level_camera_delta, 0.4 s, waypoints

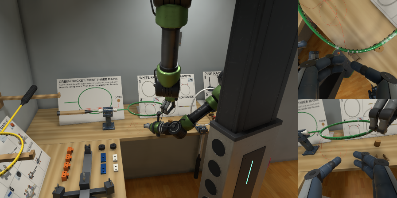R 41 678 1123, -22 39 89, 97 5 22, 29, tips 0 -24 145, 12 22 146, -12 22 146. L 131 659 1226, -21 97 -14, 61 24 75, 12, tips 0 15 129, 12 -14 130, -12 -14 131. Base. Camera 1561, 1 42 91, 100 -3 0

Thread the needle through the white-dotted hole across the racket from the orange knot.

R499499500500500500500t500500500i500500500m500500500 L498507500500500500499t500500501i500500500m500500500 B500500500
